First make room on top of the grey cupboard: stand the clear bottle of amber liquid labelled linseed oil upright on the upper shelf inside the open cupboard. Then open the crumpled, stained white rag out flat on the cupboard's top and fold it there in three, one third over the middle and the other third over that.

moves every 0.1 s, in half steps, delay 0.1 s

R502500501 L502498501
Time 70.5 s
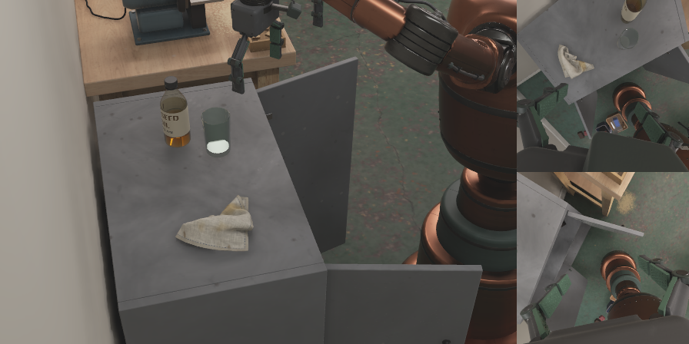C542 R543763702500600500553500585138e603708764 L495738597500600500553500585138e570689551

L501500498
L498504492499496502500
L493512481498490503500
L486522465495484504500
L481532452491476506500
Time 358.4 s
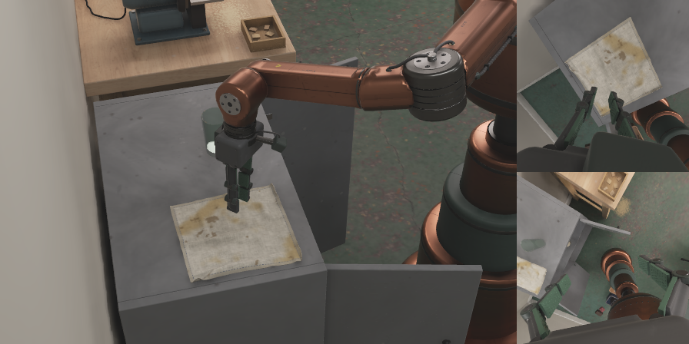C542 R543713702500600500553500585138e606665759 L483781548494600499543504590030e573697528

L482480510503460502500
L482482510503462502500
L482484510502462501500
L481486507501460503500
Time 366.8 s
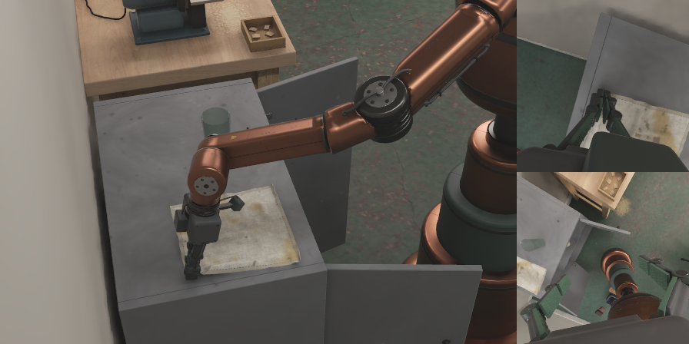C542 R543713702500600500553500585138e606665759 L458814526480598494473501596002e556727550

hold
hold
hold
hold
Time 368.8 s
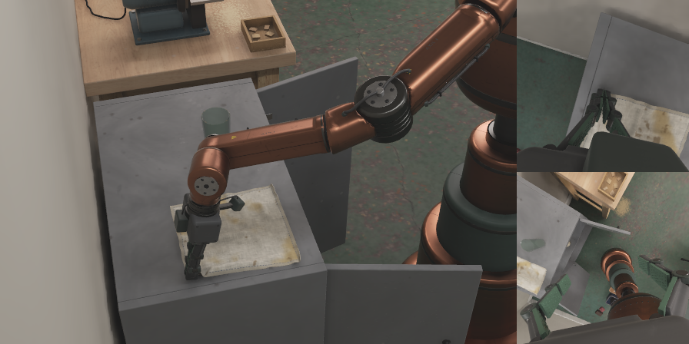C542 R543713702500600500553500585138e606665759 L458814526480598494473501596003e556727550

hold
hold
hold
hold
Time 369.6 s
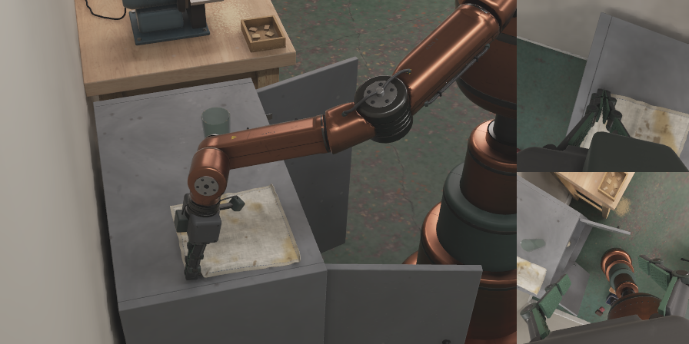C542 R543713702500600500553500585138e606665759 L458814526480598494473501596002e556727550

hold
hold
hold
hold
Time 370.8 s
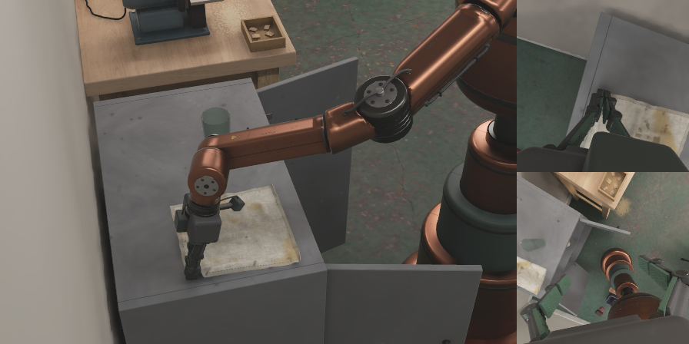C542 R543713702500600500553500585138e606665759 L458814526480598494473501596002e556727550

hold
Le498488496
Le494476494
Le493468493
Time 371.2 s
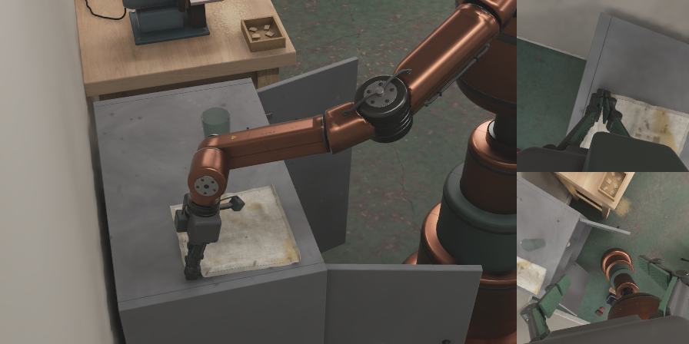C542 R543713702500600500553500585138e606665759 L458814526480598494473501596002e556725549

Le490466494
Le488466497
Le488468500
Le486470503
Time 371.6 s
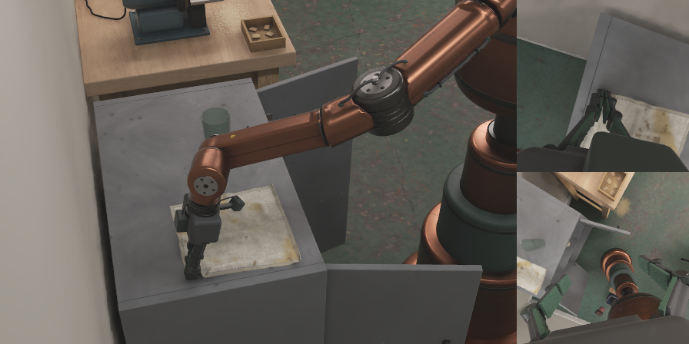C542 R543713702500600500553500585138e606665759 L458814526480598494473501596003e554719548

Le485470505
Le484472506
Le486474508
L501500503
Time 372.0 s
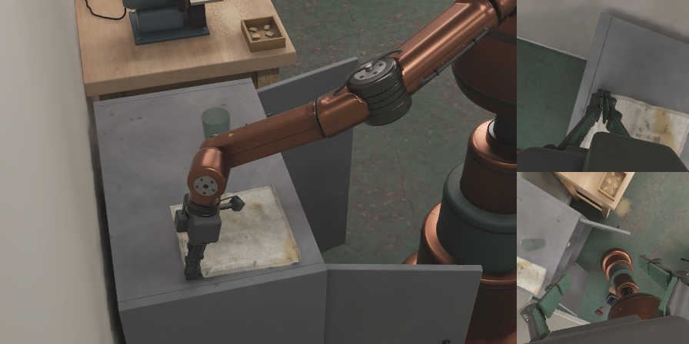C542 R543713702500600500553500585138e606665759 L458814526480598494473501596004e552713549

L501496503498500499500
L500488507496500500500
L498480511492498497500
L497470517490498496500
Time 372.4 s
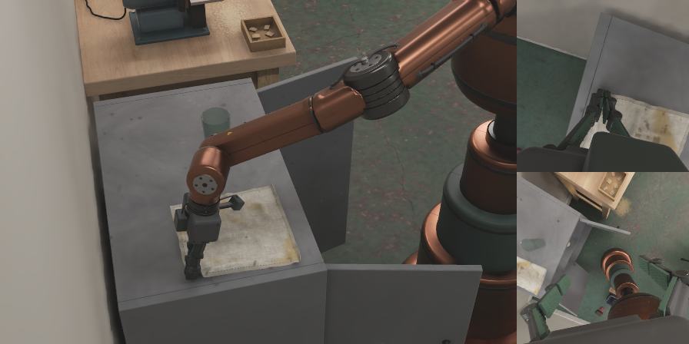C542 R543713702500600500553500585138e606665759 L458813526480598492473502596002e552711548

L495466523489500495500
L495466527488500497500
L495470527486500496500
L492474528485500498500
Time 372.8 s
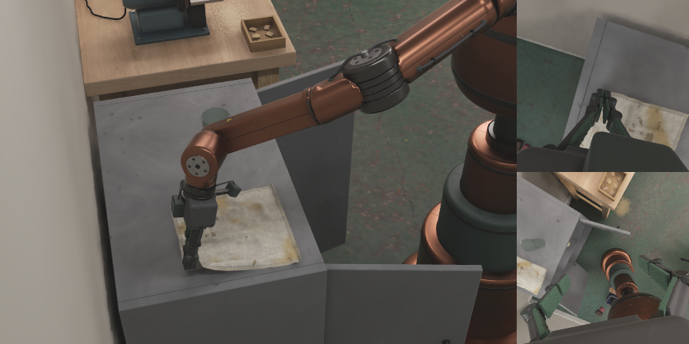C542 R543713702500600500553500585138e606665759 L457808530483597485473510596002e551707548

L491476530483500497500
L491478532484500495500
L492482535483500494500
L493486538483500494500
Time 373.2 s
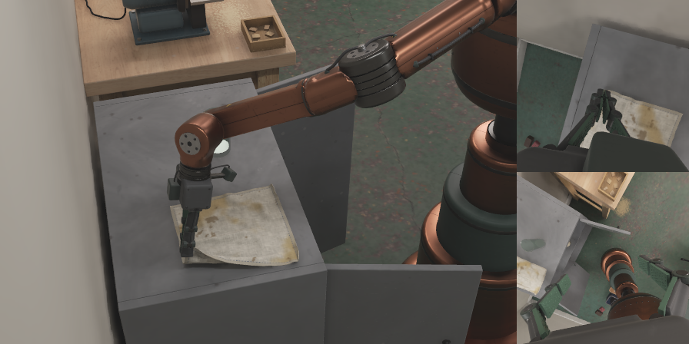C542 R543713702500600500553500585138e606665759 L455804535485596476473520594002e548706551

L491492540483500494500e473506539
L490494539483500494500
L490496539483500494500
L491502537483500494500
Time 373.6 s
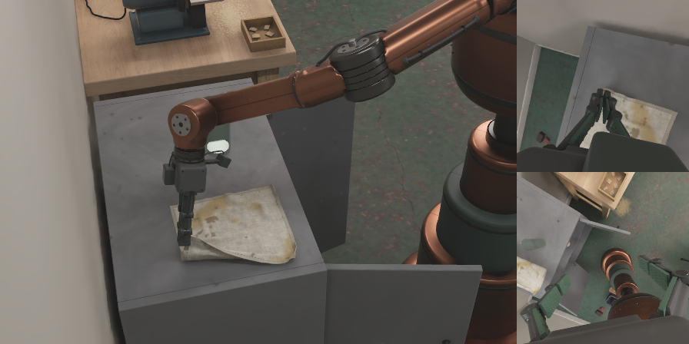C542 R543713702500600500553500585138e606665759 L453802542489593466474530592002e544708558

L492506535483500494500
L491510537483500494500
L492514535483498497500
L490518534483498497500
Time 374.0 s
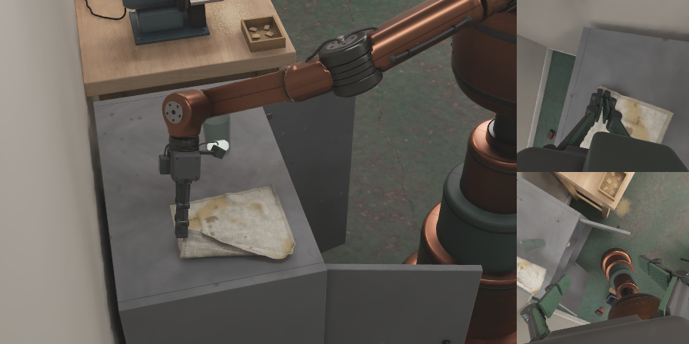C542 R543713702500600500553500585138e606665759 L452804548493590457476541588001e539713568

L492520531484498495500
L492522531484500495500
L493526529484500495500
L493526526484500495500e486548597
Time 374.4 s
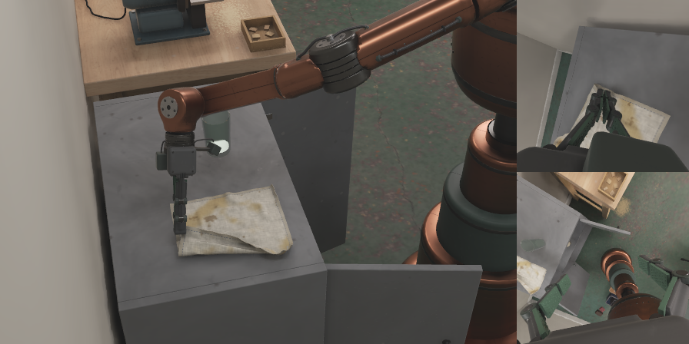C542 R543713702500600500553500585138e606665759 L450808553496586448476549584002e536720581

L498526522487500494500
L509530515490500494500e494542603
L506518509492500497500e500532602
L496502507494500501500e500518578
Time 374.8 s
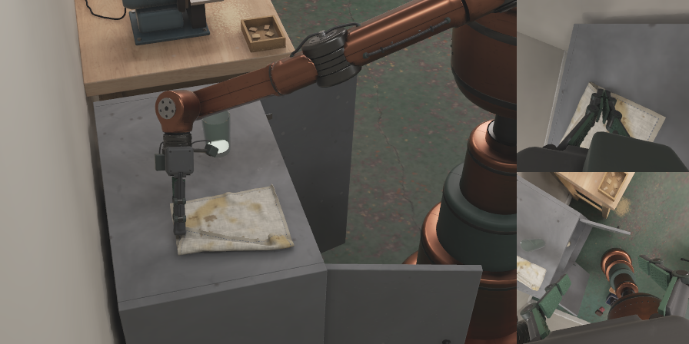C542 R543713702500600500553500585138e606665759 L450813557500582443478556580002e534727599

L490492508e501510543
Le500502514
Le502500504
Le502498501
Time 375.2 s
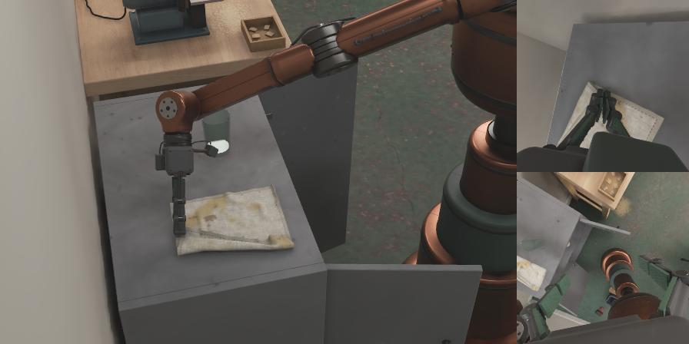C542 R543713702500600500553500585138e606666759 L449813557499581441478557579002e534728605

Le503500499
Le503500499
L502498501e503500499
Le502500501
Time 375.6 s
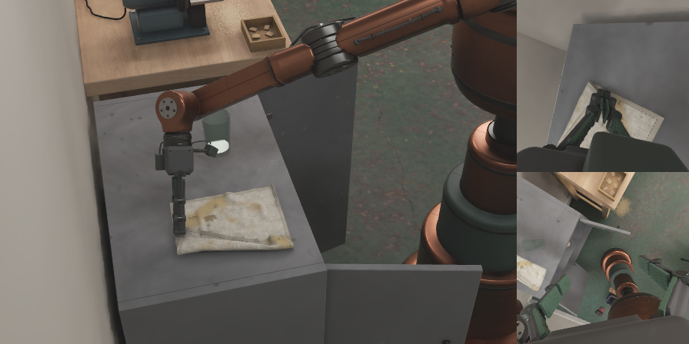C542 R543713702500600500553500585138e606666759 L449813558499581441478557579001e534728605

Le502500501
Le502500501
Le503498499
Le503498499
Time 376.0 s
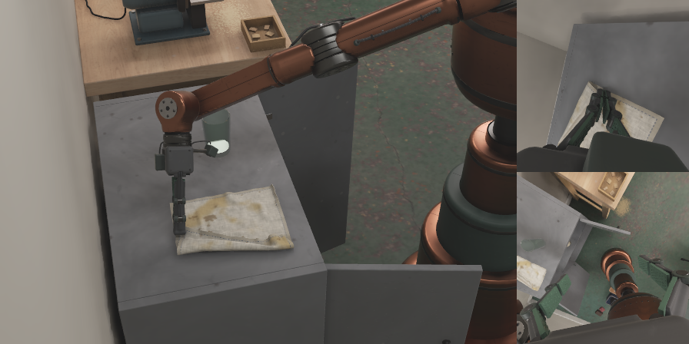C542 R543713702500600500553500585138e606666759 L449813557499581441478557579002e534728605

Le503498499
Le502500501
hold
hold
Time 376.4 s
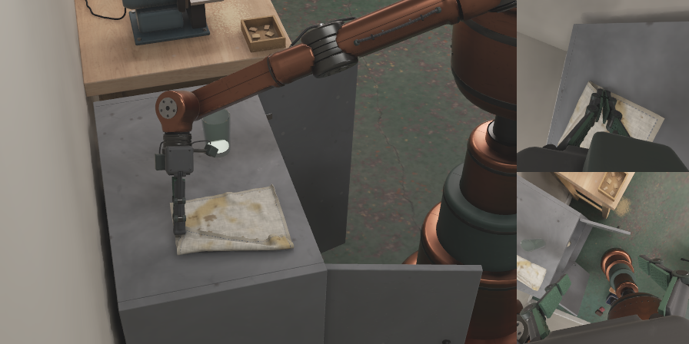C542 R543713702500600500553500585138e606666759 L449813557499581441478557579002e534728605

hold
hold
hold
hold
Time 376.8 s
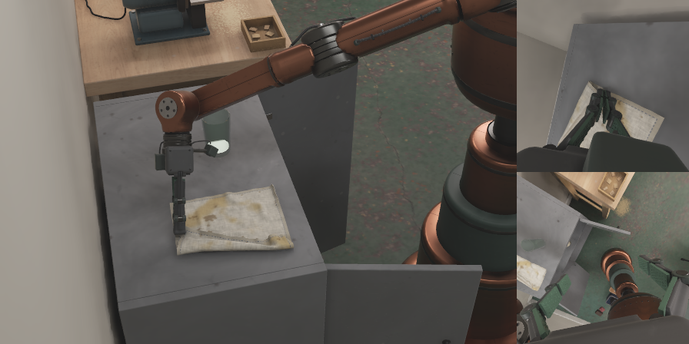C542 R543713702500600500553500585138e606666759 L449813557499581441478557579002e534728605

hold
hold
hold
hold
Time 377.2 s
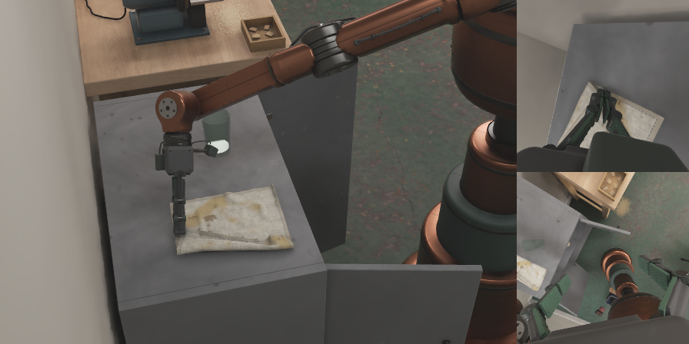C542 R543713702500600500553500585138e606666759 L449813557499581441478557579001e534728605

hold
hold
hold
Le506516509
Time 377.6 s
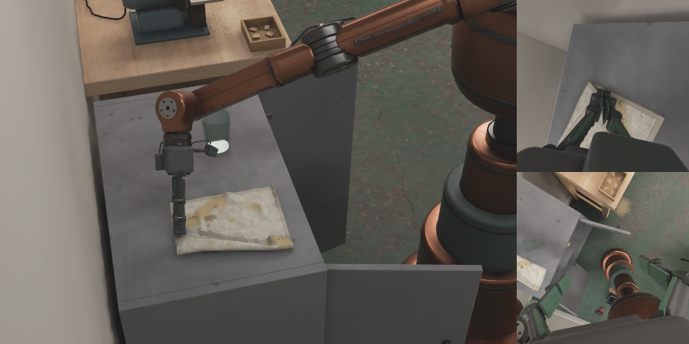C542 R543713702500600500553500585138e606666759 L449813557499581441478557579002e534728605

Le507516504
Le506514499
L502498497499500502500e505504489
L506506499500502500500e505502470
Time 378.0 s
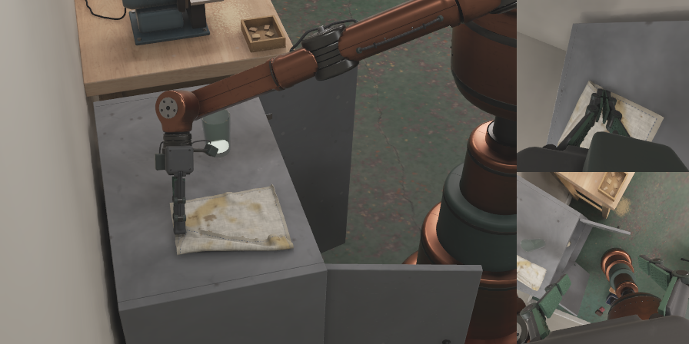C542 R543713702500600500553500585138e606666759 L449813558499581441478557579001e535731605

L511520502502504501500e512506418
L502506504505508508500e522506367
L491492506506512516500e532506357
L489488507507514519520
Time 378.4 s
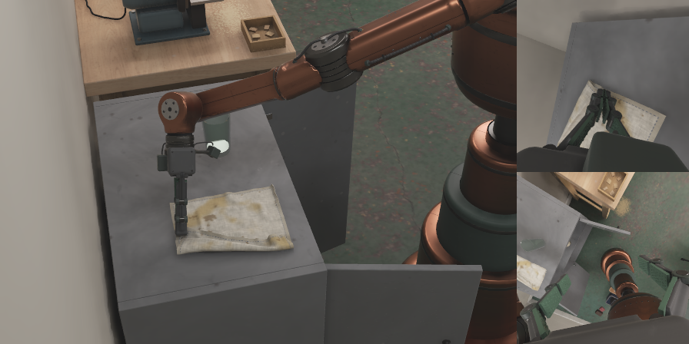C542 R543713702500600499553500585138e606666759 L450813558496582442479556580002e538731587

L491488504506510513500
L497488505505506508500
L501490506
L501492506
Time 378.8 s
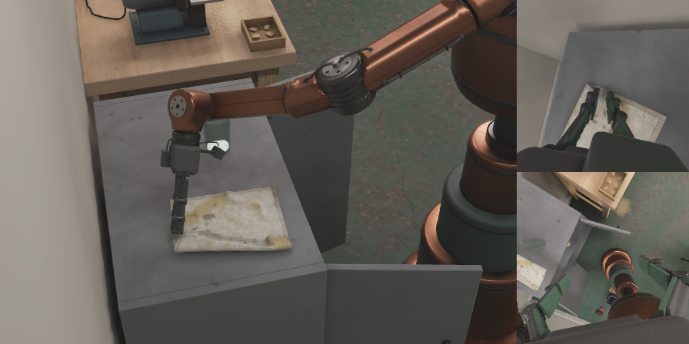C542 R543713702500600500553500585138e606666759 L448811559486582445480552583022e541731576

L500490507
L500486514
L502480523
L503472528
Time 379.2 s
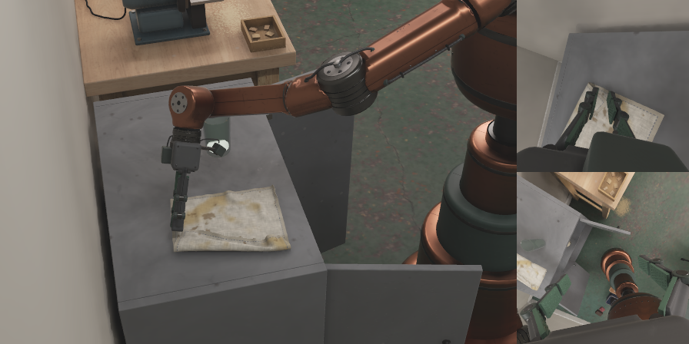C542 R543713702500600500553500585138e606666759 L448810560486583446480551583022e541730576

L506462532
L506456532
L505466522
hold
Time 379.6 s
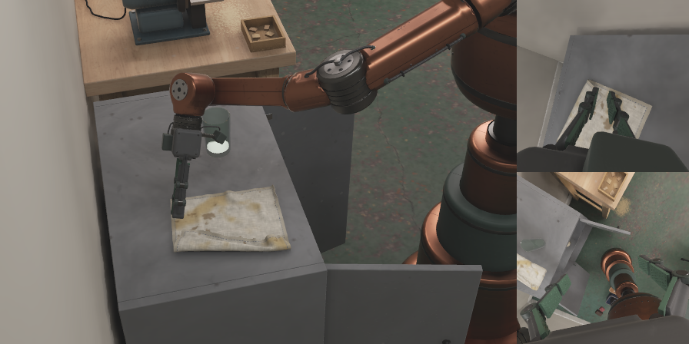C542 R543713702500600500553500585138e606666759 L449803566485583446480551583022e541727574

L502494504
hold
hold
L510496499503500499508
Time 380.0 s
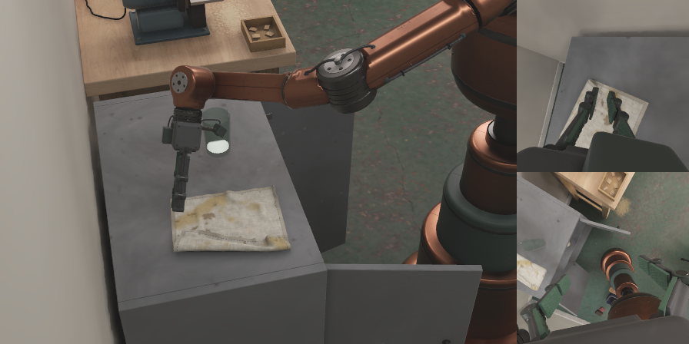C542 R543713702500600500553500585138e606666759 L449802567486583446480551583022e541727574

L518492495507498497500
L531484489511498498500
L541478483517496496500
L555476480522496495500
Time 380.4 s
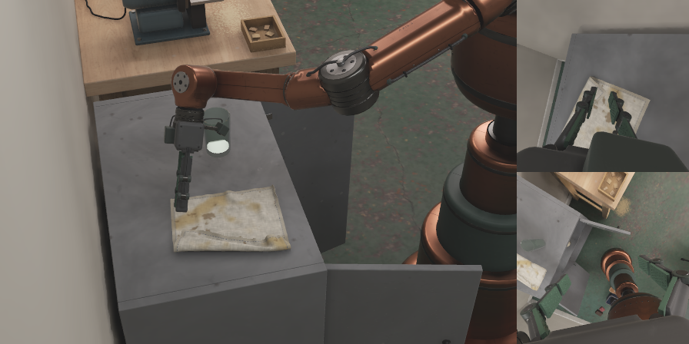C542 R543713702500600500553500585138e606666759 L453800565487586450479547586030e543725566

L564474477527496495500
L569476477528494494500
L569480477528494494500
L569488480528496494500
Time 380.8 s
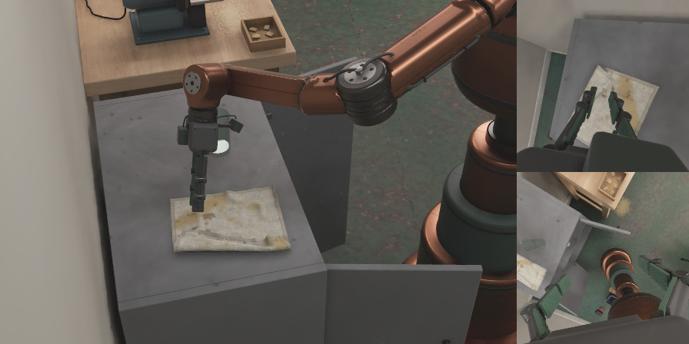C542 R543713702500600499553500585138e606666759 L463796562490592462478535591030e552718550

L572494479526496493500
L574498481524496492500
L574500481523498493500
L574500481523498493500
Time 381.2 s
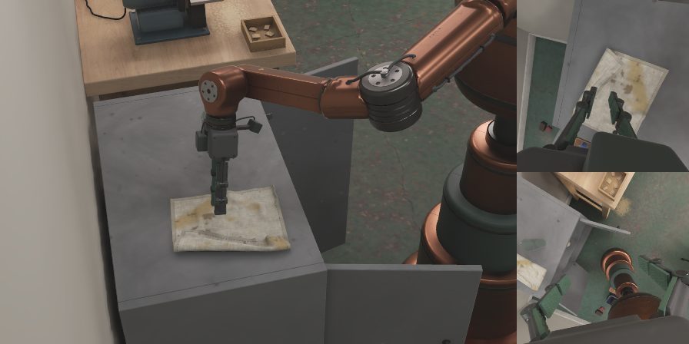C542 R543713702500600499553500585138e606666759 L475796558494597476477522595030e561711538

L575502479520498494500
L575502479520498494500
L574504481520498494500e549446460
Re500500500 L568506482519498493500
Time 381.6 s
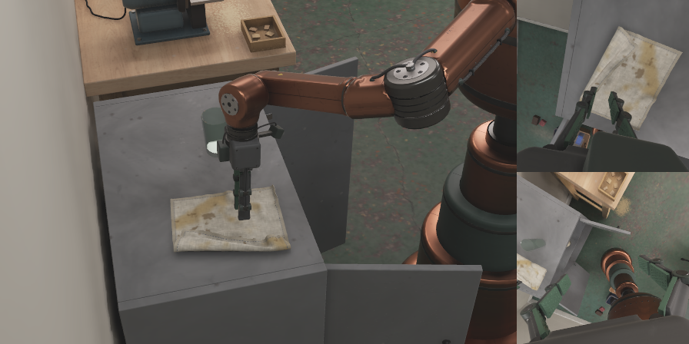C542 R543713702500600499553500585138e606665759 L490796555497599490477509597030e571700529

L557506484518498495500
L547510489513500494500
L530502493509500496500
L518500497
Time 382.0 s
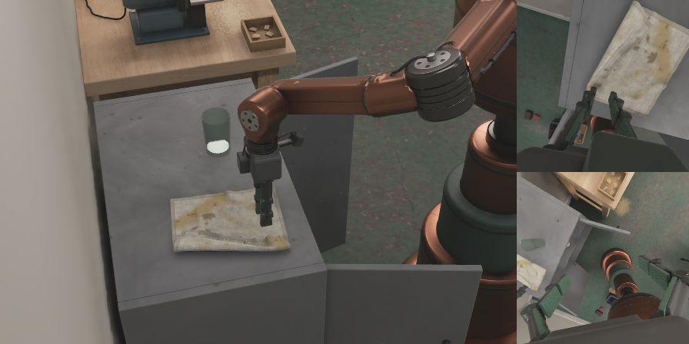C542 R543713702500600500553500585138e606666759 L498797552500600498476502597030e576694526

hold
hold
hold
hold
hold
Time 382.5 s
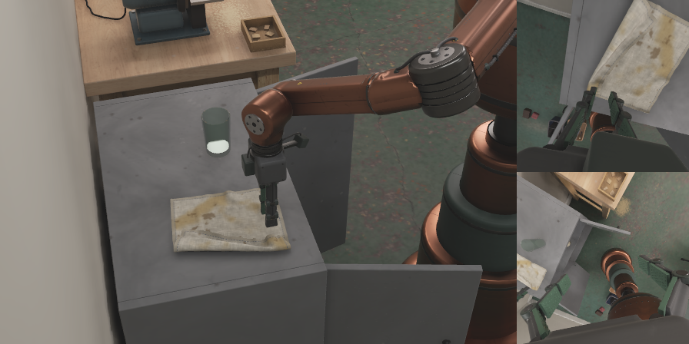C542 R543713702500600500553500585138e606666759 L500798552501600500476501597030e577693525

L503500499
hold
L503502499
hold
hold
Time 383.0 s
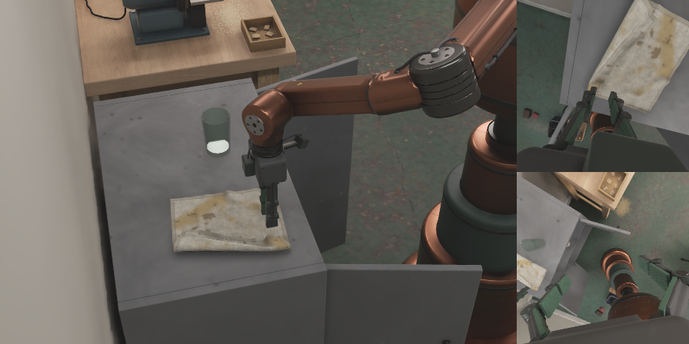C542 R543713702500600500553500585138e606666759 L500798552501600500476501597030e577694525

L501498503497500501503
L500498507492500497500
L500500512485502498495
L498502515479502496500
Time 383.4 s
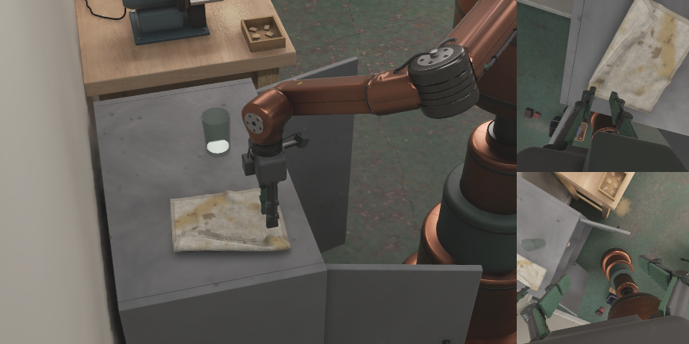C542 R543713702500600500553500585138e606666759 L500798553502600496476505597031e575695526

L497504517474502496500
L497506519471502493500
L500510519469502492500
L499510516468504494500
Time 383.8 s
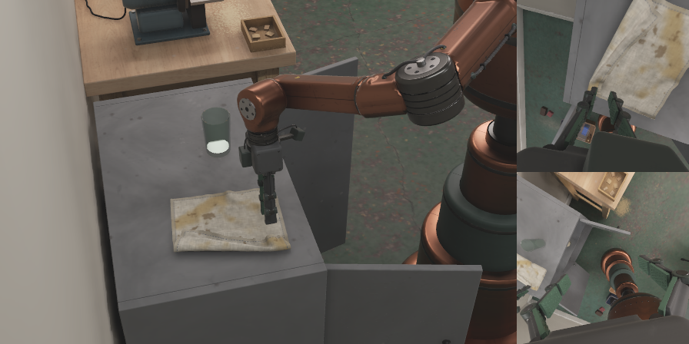C542 R543713702500600500553500585138e606666759 L499799556505598479478521595028e570703530

L500512512467504493500
L500512507467504493500
L501516506467502493500
L501518503468502494500
